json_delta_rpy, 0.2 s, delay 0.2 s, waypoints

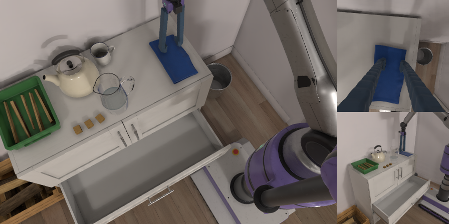R 790 106 891, 0 2 -100, -3 -100 -2, 59. Camera 94 528 2021, 32 -19 -93, -50 -87 1

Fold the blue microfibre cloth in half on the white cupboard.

{"arm": {"position": {"x": -0.3, "y": -3.0, "z": 0.7}, "rotation": {"roll": -0.4, "pitch": 0.1, "yaw": 0.0}}}
